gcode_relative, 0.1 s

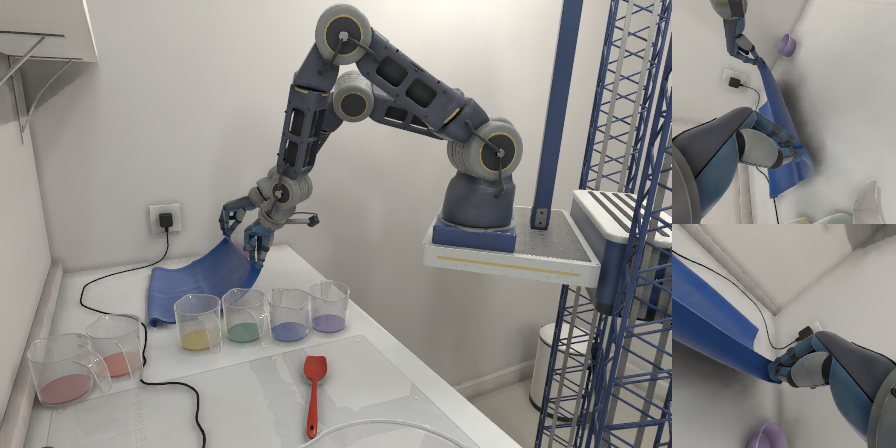R 874 38 109, 28 13 -95, 87 39 31, 0, tips 13 37 104, 19 37 104, 4 45 107, -8 36 47. L 679 228 110, 10 22 -97, -84 54 4, 0, tips 13 -29 105, 21 -38 104, 7 -42 106, -9 -36 47. Camera 189 1112 494, 31 -91 -28, -95 -32 2

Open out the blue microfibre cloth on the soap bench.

T1 G91 G1 X-12.4 Y-12.5 Z-11.7 A-0.5 B1.9 C-0.6 S0.0
T2 G91 G1 X-12.8 Y-11.6 Z-11.4 A0.4 B0.4 C0.5 S0.0
